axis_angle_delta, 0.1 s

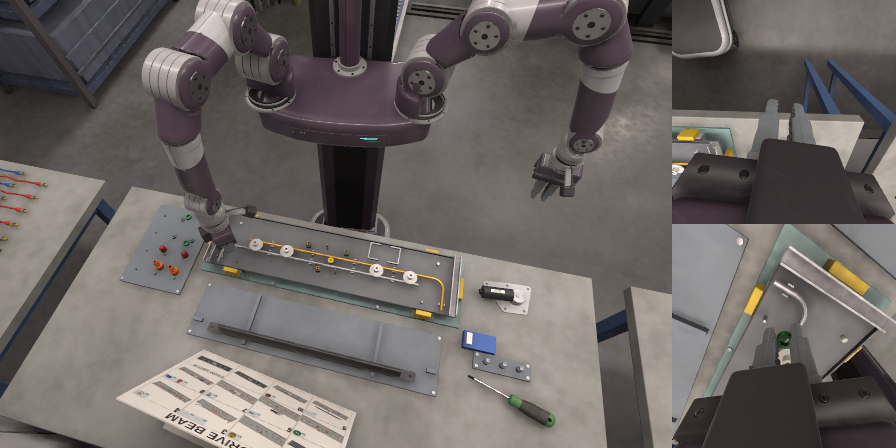R 375 -280 94, -1 -1 -100, -82 -57 1, 17. L 165 533 162, 0 0 -100, 27 96 0, 16. Base. Camera 805 87 1015, -49 -8 -87, -12 99 -2

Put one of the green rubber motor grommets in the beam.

right position: -0.6 5.3 0.0; rotation: 0.12 -0.02 0.99 4.1; gripper: 1.7
left position: 0.0 0.0 0.0; gripper: 1.5
base: 0.0 0.0 0.0
